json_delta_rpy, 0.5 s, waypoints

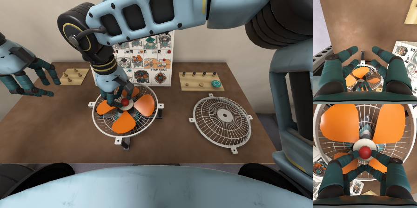R 347 133 132, -1 0 -100, -78 62 1, 22, tips 18 -19 130, 19 20 131, -19 5 126, -19 -5 126. L 344 349 195, 0 0 -100, 100 5 0, 30, tips 18 23 131, 19 -23 131, -19 -23 131, -19 23 131. Base. Head 0 57. Camera 122 3 444, 54 0 -84, 0 -100 0

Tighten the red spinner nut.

{"right": {"position": {"x": 4.2, "y": -6.2, "z": 0.7}, "rotation": {"roll": 0.0, "pitch": -0.3, "yaw": -24.2}, "grip": 0.24, "thumb": {"thumb_x": 0.4, "thumb_y": -3.5, "thumb_z": 0.2}, "index": {"index_x": 0.0, "index_y": 3.4, "index_z": 0.1}, "middle": {"middle_x": 0.0, "middle_y": 3.4, "middle_z": 0.3}, "ring": {"ring_x": 0.0, "ring_y": -3.4, "ring_z": 0.3}}, "left": {"position": {"x": -0.1, "y": 0.1, "z": 0.1}, "rotation": {"roll": 0.1, "pitch": 0.0, "yaw": 0.0}, "thumb": {"thumb_x": 0.0, "thumb_y": -0.1, "thumb_z": -0.7}, "index": {"index_x": 0.0, "index_y": 0.0, "index_z": -0.3}, "middle": {"middle_x": 0.0, "middle_y": 0.1, "middle_z": 0.0}, "ring": {"ring_x": 0.0, "ring_y": 0.0, "ring_z": 0.1}}, "base": {"forward": -0.1, "left": 0.0, "turn_left": 0.0}}
